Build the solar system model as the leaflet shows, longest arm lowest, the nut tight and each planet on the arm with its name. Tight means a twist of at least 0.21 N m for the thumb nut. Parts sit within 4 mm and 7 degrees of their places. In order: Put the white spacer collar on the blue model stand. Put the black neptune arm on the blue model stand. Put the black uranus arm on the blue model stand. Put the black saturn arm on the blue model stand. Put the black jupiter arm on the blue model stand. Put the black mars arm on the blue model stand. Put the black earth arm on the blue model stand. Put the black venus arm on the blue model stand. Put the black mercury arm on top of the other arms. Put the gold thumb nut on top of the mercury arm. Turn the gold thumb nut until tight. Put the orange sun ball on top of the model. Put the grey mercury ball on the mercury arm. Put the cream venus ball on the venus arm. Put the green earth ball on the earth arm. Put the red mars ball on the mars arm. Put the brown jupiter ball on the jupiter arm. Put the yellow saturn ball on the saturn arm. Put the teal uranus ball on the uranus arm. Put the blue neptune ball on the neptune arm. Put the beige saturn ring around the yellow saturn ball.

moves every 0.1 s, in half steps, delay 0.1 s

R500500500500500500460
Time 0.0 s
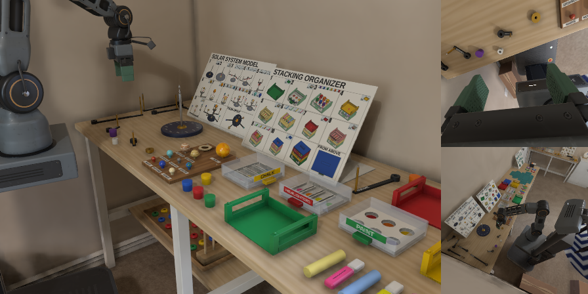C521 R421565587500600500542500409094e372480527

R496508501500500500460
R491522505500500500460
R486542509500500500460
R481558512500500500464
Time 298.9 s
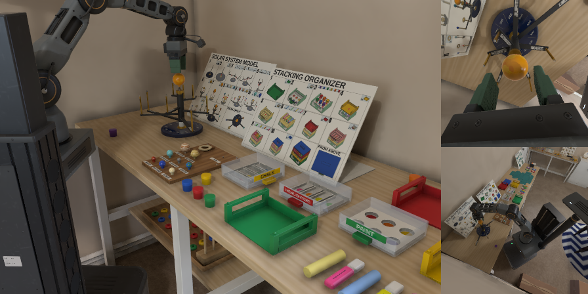C521 R463569628500600500482500402058e404500571

R500502460500504500500
R501502449500506500504
R501508437500508500504
R503510424500510500504
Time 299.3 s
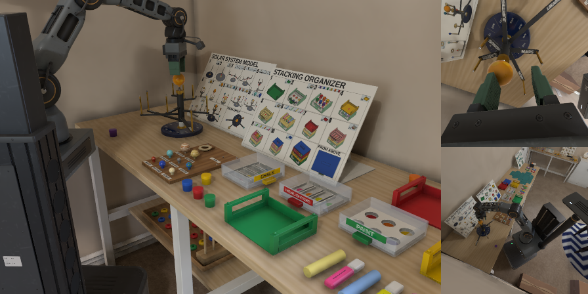C521 R463570618500600500477500403047e402496565

R505514415500510500504
R504520406500510500504
R502530407500510500504
R501540410498510501504
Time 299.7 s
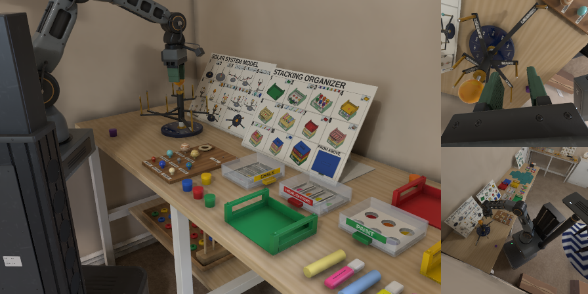C521 R464575597500600501469501405033e399491556

R501546411498510501504
R504546413498510501504
R504546413500510500505
R503548409500510500500
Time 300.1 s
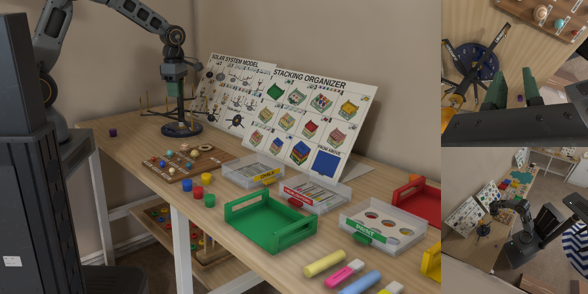C521 R465585579500600501463500407024e399490550

R501544410499508498500
R501544410497508499500
R500546412498510501500
R501550416500510500500
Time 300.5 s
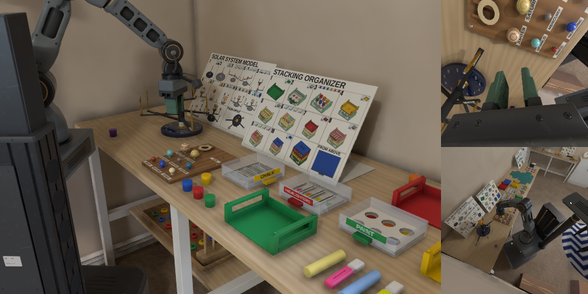C521 R465593562500600500457500410024e401490545

R503554424500510500500
R505558429498510501500
R504562440498510501500
R503558455499508498500
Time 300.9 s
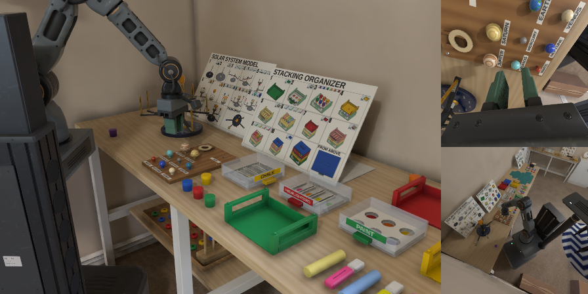C521 R466607546499600500450500413024e408493540

R500554473
R500548487500502500500
R501540496
R499528498
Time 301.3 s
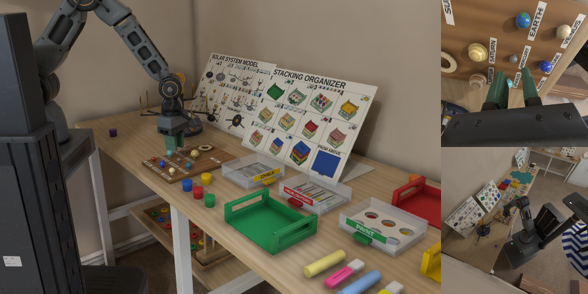C521 R466616544500600500449500414024e415498539

R500520500
R500518500
R502516499
R500512500
